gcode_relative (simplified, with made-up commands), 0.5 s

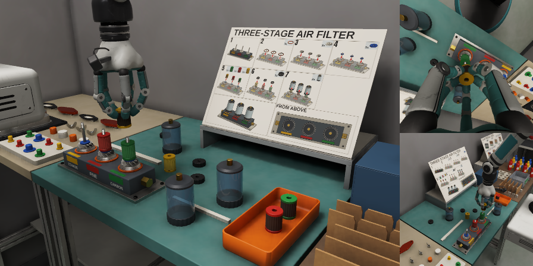R 378 -11 187, 0 1 -100, 44 90 1, 24, tips 0 -20 146, 19 -6 147, 12 16 147, -12 17 146, -19 -6 146. Base. Camera -79 -615 391, 72 61 -33, 64 -77 -3

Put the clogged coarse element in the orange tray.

G91 G1 X-4.0 Y-142.5 Z-17.5 A0.0 B-0.2 C1.2 S9.7
